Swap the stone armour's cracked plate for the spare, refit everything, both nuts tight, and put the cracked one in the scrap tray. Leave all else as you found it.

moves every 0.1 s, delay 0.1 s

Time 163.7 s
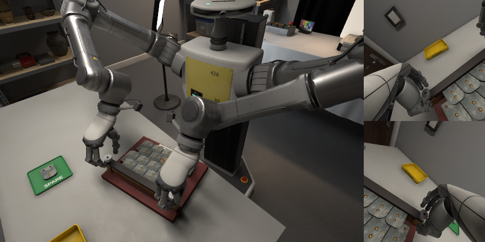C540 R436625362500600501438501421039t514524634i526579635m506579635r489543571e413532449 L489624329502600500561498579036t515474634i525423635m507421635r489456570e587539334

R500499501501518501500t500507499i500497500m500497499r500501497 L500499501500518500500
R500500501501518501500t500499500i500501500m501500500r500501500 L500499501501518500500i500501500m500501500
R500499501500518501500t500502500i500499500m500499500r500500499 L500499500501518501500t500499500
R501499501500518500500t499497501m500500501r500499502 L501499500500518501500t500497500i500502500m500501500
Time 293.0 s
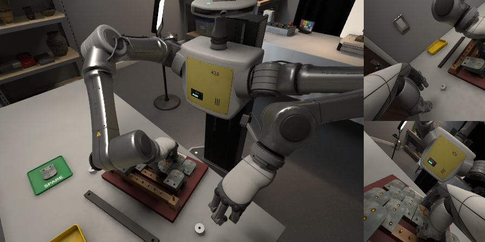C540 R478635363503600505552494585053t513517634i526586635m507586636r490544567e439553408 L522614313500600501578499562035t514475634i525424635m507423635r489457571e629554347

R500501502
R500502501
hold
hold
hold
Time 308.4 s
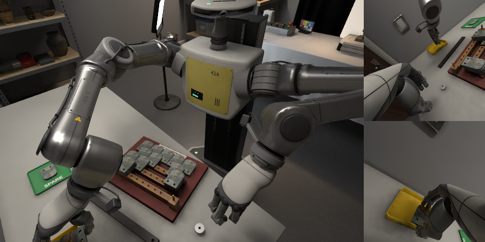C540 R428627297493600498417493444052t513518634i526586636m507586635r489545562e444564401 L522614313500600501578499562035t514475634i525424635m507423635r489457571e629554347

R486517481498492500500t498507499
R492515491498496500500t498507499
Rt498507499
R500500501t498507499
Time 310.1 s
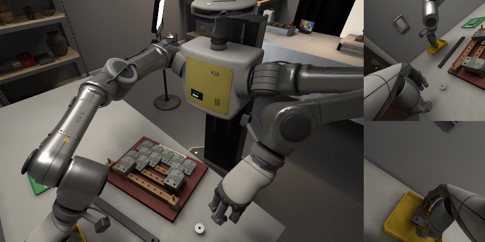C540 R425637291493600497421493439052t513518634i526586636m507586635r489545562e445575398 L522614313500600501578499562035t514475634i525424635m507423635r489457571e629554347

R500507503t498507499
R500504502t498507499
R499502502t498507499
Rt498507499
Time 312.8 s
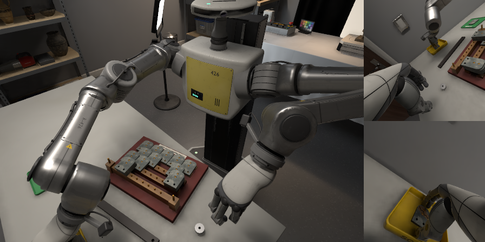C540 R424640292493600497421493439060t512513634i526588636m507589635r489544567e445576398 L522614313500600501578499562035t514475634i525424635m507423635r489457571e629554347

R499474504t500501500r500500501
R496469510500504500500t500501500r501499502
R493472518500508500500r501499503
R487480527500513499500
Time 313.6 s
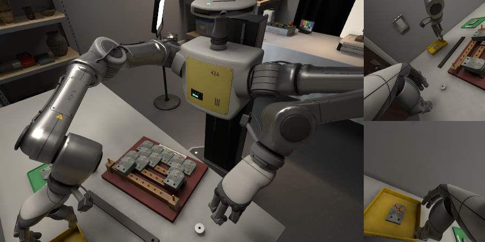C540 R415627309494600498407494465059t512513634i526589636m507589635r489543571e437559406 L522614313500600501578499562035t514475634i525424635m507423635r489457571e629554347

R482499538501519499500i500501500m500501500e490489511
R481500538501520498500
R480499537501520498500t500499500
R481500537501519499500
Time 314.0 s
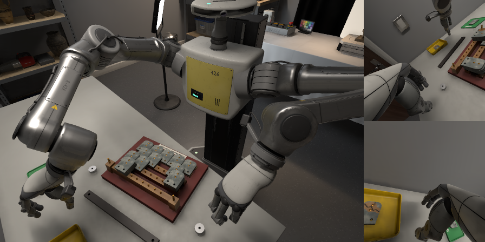C540 R407627323496600500400496492061t512513634i526589636m507589635r489543571e431553412 L522614313500600501578499562035t514475634i525424635m507423635r489457571e629554347

R481500535501519499500t500499500i500501500m500501500
R481500533501519499500t500499500
R480501531501519499500t500499500i500501500m500501500
R479502529500519499500t500499500m500501500
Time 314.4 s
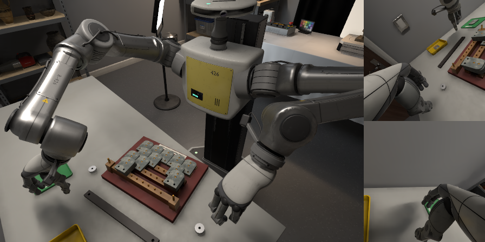C540 R399627337497600501402497518062t512512634i526590636m507590635r489543571e426551417 L522614313500600501578499562035t514475634i525424635m507423635r489457571e629554347

R477502528500520499500
R477502527500520499500
R477501526500519499500
R477501526500519499500
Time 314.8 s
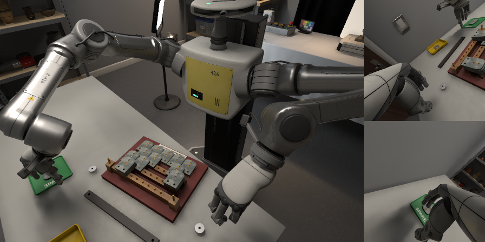C540 R390628347498600500411498545063t512511634i526590636m507591635r489543571e421553420 L522614313500600501578499562035t514475634i525424635m507423635r489457571e629554347

R478502527500519499500
R478503527500519499500
R479505526500518499500
R483514522500514500500
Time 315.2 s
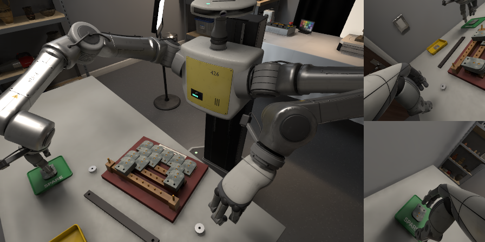C540 R381629358500600500426500567063t512511634i526590636m507591635r489543571e416556424 L522614313500600501578499562035t514475634i525424635m507423635r489457571e629554347

R489521515500509500500e495514498
R495516508500505500500
R498505503
hold
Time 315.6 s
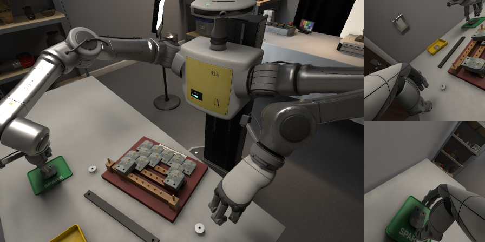C540 R377635361500600500432500574063t512511634i526590636m507591635r489543571e414559424 L522614313500600501578499562035t514475634i525424635m507423635r489457571e629554347

hold
hold
hold
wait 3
R500504502500500499500m500499500
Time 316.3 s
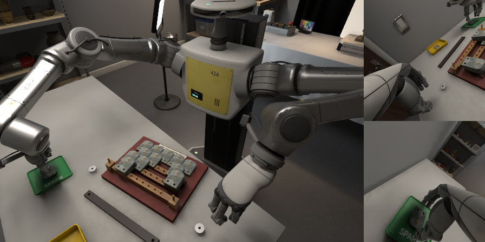C540 R377635361500600500432500574063t512511634i526590636m507591635r489543571e414559424 L522614313500600501578499562035t514475634i525424635m507423635r489457571e629554347

R499508502501500499500t500501500i500499500
R498511502t500504500m500498500r500500499
R498510503t500501500m500499500r499500500
R499508503r499500500
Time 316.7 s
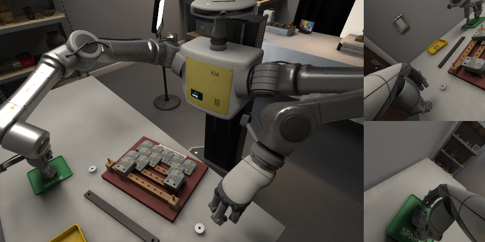C540 R377639362501600501432500574060t512513634i526590636m507589635r489543571e414561423 L522614313500600501578499562035t514475634i525424635m507423635r489457571e629554347

R500505502r500500501
R501504502
R501503502
hold
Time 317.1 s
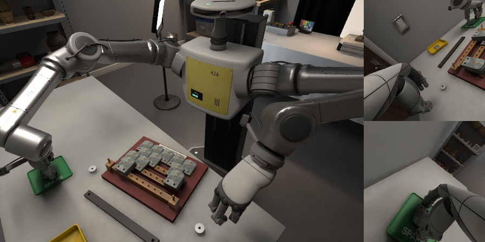C540 R377641362501600501432500574061t512513634i526590636m507589635r489543572e413562423 L522614313500600501578499562035t514475634i525424635m507423635r489457571e629554347

hold
Rt501503500i500497500m500497500
Rt501505500i500495500m500495500
hold
Rt501505500i500495500m500495500
Ri500496500
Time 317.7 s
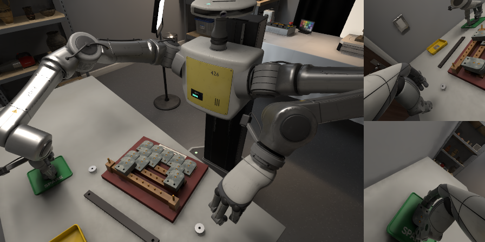C540 R377641362501600501432500574055t513514634i526586636m507585635r489543572e413562423 L522614313500600501578499562035t514475634i525424635m507423635r489457571e629554347

Rt500501500i500499500m500499500
Rt500506500i499498500m500499500r500500498
Rm500498499r500500497
Rt500507499i500497499m500497499r500500497
Rt500507499r500500497
Rt500507500r500500497
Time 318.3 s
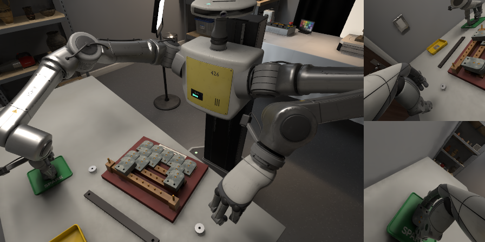C540 R377641362501600501432500573053t513515634i526584635m507584635r489543568e413562423 L522614313500600501578499562035t514475634i525424635m507423635r489457571e629554347

hold
Rt500507500r500501497
R500500502
R500499502
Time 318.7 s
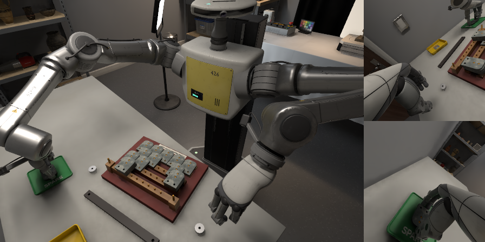C540 R377641362501600501432500574053t513515634i526584635m507584635r489544564e413562423 L522614313500600501578499562035t514475634i525424635m507423635r489457571e629554347

hold
R500498502
R500497502
hold
hold
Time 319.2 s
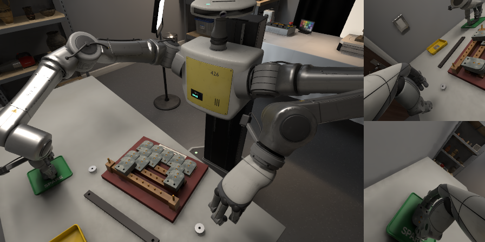C540 R377641362501600501432500574052t513516634i526584635m507584635r489544564e413562423 L522614313500600501578499562035t514475634i525424635m507423635r489457571e629554347

hold
R500499501
hold
hold
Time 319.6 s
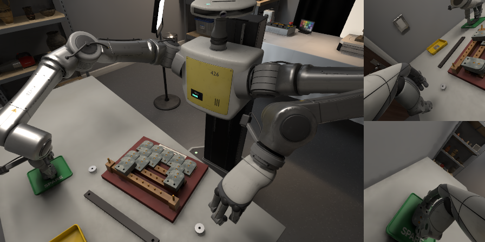C540 R377640362501600501432500574051t513517634i526584635m507584635r489544564e413562423 L522614313500600501578499562035t514475634i525424635m507423635r489457571e629554347

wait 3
Rt500505499m500497500r500501499
Rt500505499
R500499501502500502500t499505499i499497500
R500499501503500503500t499504499
R501500501503500503500t499505499
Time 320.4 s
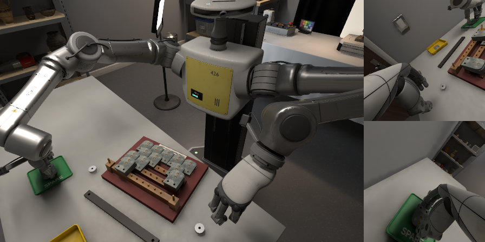C540 R377640362499600503432497573050t513517634i525584635m507583635r489545563e415562422 L522614313500600501578499562035t514475634i525424635m507423635r489457571e629554347

R501500501503500503500t499505500
R500500501504500503500t499505500i500498500
R500500501503500503500t499505500
R500501501t499505500
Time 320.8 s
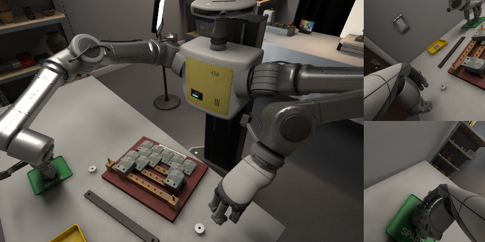C540 R377640362495600507433491573050t513517634i525584635m507583635r489545563e417563420 L522614313500600501578499562035t514475634i525424635m507423635r489457571e629554347

Rt499505500
Rt499505500
Rt499505499
Rt499505499
Rt499505499
Rt499505500
Rt499505500
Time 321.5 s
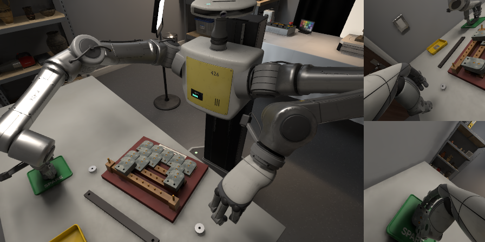C540 R377640362494600508433491573050t513517634i525584635m507583635r489545563e417563419 L522614313500600501578499562035t514475634i525424635m507423635r489457571e629554347

Rt499505500
Rt499505500
R498501504t498505500
R497501505t498505499
R497501506t498505499
R497501505t498505499
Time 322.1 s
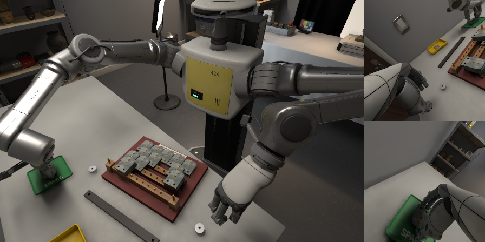C540 R376640363494600508433491573050t513517634i525583635m507583635r489545563e416562420 L522614313500600501578499562035t514475634i525424635m507423635r489457571e629554347

R496501505t498505500
R496501505t498505500
Rt498505500
R499501503t498505499
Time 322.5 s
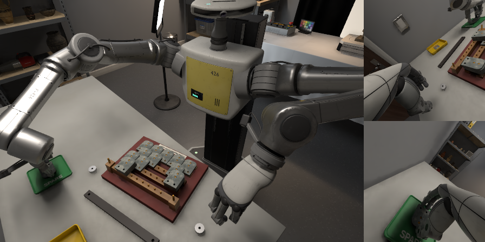C540 R375640364494600507433491573050t513517634i525583635m507583635r489545563e415562421 L522614313500600501578499562035t514475634i525424635m507423635r489457571e629554347

Rt498505499
Rt498505499
Rt498505500
Rt498505500
Rt498505500
Rt498505499
Rt498505499
Rt498505499
R498501504t497505500
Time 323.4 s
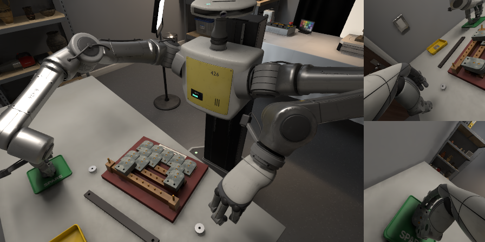C540 R375640364494600508433491573050t513516633i525583635m507583635r489545563e415562421 L522614313500600501578499562035t514475634i525424635m507423635r489457571e629554347

R496500506t497505500
R494500508t497505500
R493500508t497505499
R493500508t497505499
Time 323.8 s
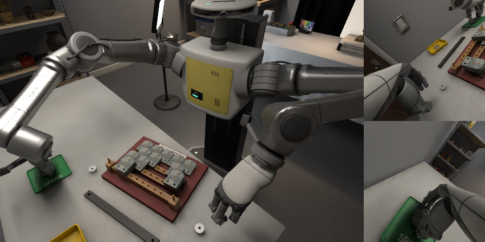C540 R373640366494600507432491573050t513516634i525583635m507583635r489545563e414561423 L522614313500600501578499562035t514475634i525424635m507423635r489457571e629554347

R493500509t497505499
R493500509t497505500
R494500508t497505500
R496500506t497505500
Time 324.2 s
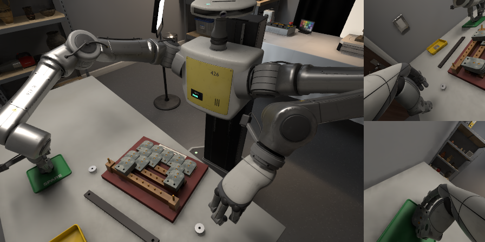C540 R371640369494600508433491573050t513516634i525583635m507583635r489545563e412561425 L522614313500600501578499562035t514475634i525424635m507423635r489457571e629554347

Rt497505499
Rt497505499
Rt497505499
Rt497505499
Rt497505500
Rt497505500
Rt497505500
Rt497505499
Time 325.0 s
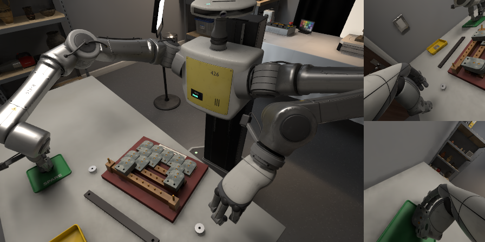C540 R370640369494600508433491573050t513517634i525583635m507583635r489545563e412560425 L522614313500600501578499562035t514475634i525424635m507423635r489457571e629554347

Rt497505499
R499500503t497505499
R498500504t497505499m500497499
R497500505t497505499
R497499504t497505499
R498499503t497505500
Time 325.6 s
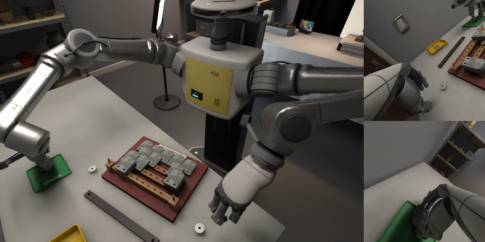C540 R369640370494600508433491573050t513516634i525583635m507582635r489545563e411560426 L522614313500600501578499562035t514475634i525424635m507423635r489457571e629554347

Rt497505500i501499500
Rt500506500i500497500
Rt500506500m500497500
Ri499496500
R500501502
